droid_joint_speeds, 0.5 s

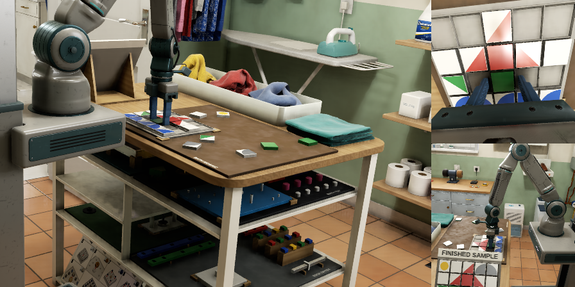R joints 10 33 15 131 -28 18 37, 431 25 32, 1 0 -100, -12 -99 0, 57. Torso joints 529. Base. Camera -800 -1265 523, 72 62 -30, 67 -74 8

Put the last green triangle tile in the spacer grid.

[0.45, -0.13, 0.27, -0.02, -0.03, 0.23, -0.61, 0.48, 0.000, 0.000, 0.000, 0.000]
